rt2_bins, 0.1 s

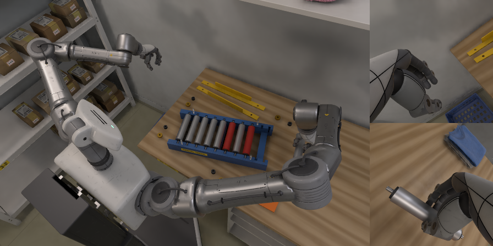R 613 -472 128, -8 33 -94, 20 -92 -34, 26, tips 15 30 134, 26 72 135, 7 72 135, -11 46 60. L 621 322 222, 0 0 -100, -100 0 0, 30, tips 15 -27 134, 26 -74 135, 7 -74 135, -11 -43 71. Base. Camera -41 -505 1103, 41 43 -80, 59 -80 -12

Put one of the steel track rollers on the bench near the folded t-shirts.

0 131 112 127 122 126 124 227 128 128 128 128 128 128 128 128 128 128 128 128 128 128 128 128 128 128 179 128 128 128 128 128 128 128 128 128 128 128 128 128 128 128
